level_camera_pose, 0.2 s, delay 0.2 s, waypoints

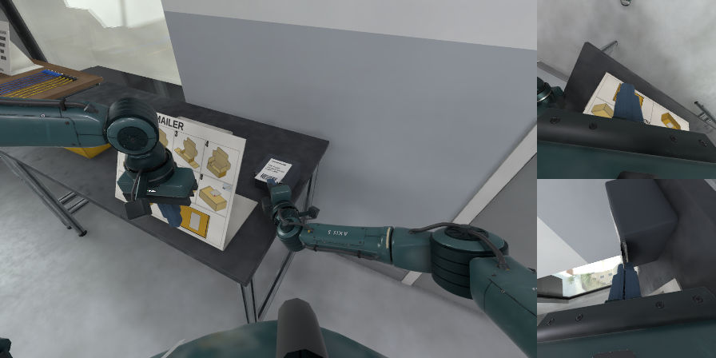R 8 494 509, -23 17 96, 4 99 -17, 0. L -183 379 289, 0 100 0, -99 0 11, 0. Base. Head 6 43. Camera 575, 0 68 73, 100 0 0
R502623377477517596504599483000 L454595322500600500401500511000 B500500500 E500500

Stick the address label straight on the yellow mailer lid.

R502618377477518596505598483000 E499500
